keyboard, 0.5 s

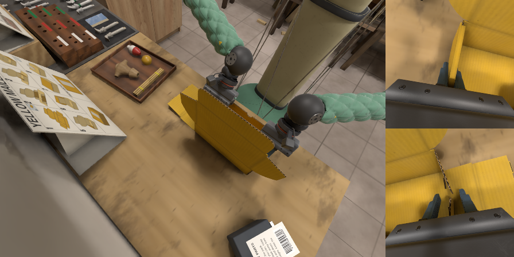R 86 580 368, -38 83 -42, -74 0 68, 46. L 258 587 198, -35 85 -39, -74 0 67, 9. Base. Camera 612, 4 89 46, 100 -5 0

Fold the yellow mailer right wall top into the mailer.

R> a13 r61 w33 i7 q2 l14 x43 L> d1 r2 i1 j1 x9
